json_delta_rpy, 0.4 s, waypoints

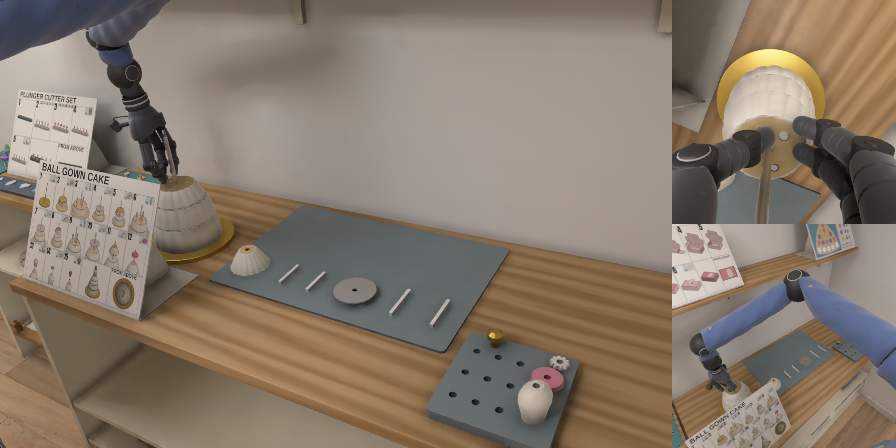R 798 46 195, 9 -8 -99, 90 44 5, 17, tips 0 -21 177, 15 18 178, -15 20 179. Base. Camera -150 -1113 788, 72 49 -49, 52 -85 -10

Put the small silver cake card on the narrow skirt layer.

{"arm": {"position": {"x": 0.0, "y": 0.0, "z": 4.0}, "grip": 0.14, "thumb": {"thumb_x": 0.0, "thumb_y": -2.3, "thumb_z": 0.0}, "index": {"index_x": 0.0, "index_y": 3.4, "index_z": 0.1}, "middle": {"middle_x": 0.0, "middle_y": 2.3, "middle_z": 0.0}}}
